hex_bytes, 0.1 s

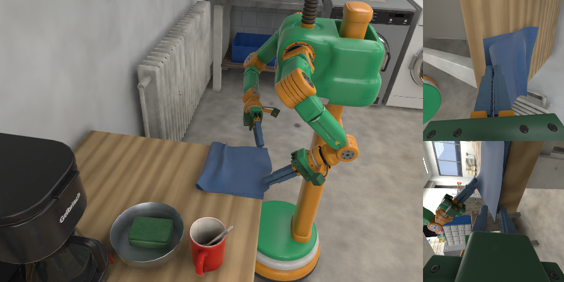R 166 657 847, 6 25 -97, -1 97 25, 20. L 164 643 665, -75 65 15, -63 -76 12, 2. Camera 1516, 0 60 80, 100 -1 0

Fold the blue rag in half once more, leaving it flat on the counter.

8077BA7EC800800800C17800800800800800800FFF
